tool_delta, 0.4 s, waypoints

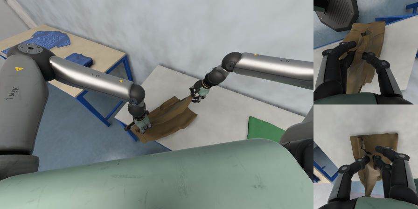R 242 567 426, -17 96 23, 59 29 -76, 0, tips 0 2 140, 23 31 146, 0 14 151, -23 31 147. L -92 620 236, -3 100 5, -64 -6 77, 0, tips 0 -7 138, 23 -31 147, 0 -20 150, -23 -31 147. Base. Head -8 58. Camera 1565, 0 85 53, 100 0 0

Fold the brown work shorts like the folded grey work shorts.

R500440481494500500500t500517488i500500501m500470486r500500500 L499534480498500500500t500486489i500499500m500529488r500500500 B500500500
